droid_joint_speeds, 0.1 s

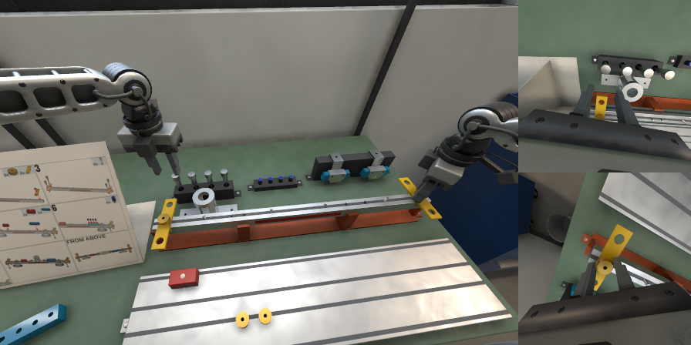R joints 67 82 -78 96 -94 79 155, 388 -461 110, 0 0 -100, -64 77 0, 33. L joints 98 35 -107 87 -82 79 -138, 498 176 162, -1 0 -100, -14 -99 0, 38. Torso joints 460. Base. Head -7 46. Camera 120 -10 514, 69 -8 -72, -12 -99 0

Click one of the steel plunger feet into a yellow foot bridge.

[0.00, 0.01, 0.00, 0.01, 0.00, 0.00, 0.00, 0.70, -0.14, -0.16, 0.00, -0.37, -0.02, -0.09, 0.17, 0.66, 0.001, 0.000, 0.000, 0.00, 0.00, 0.00]
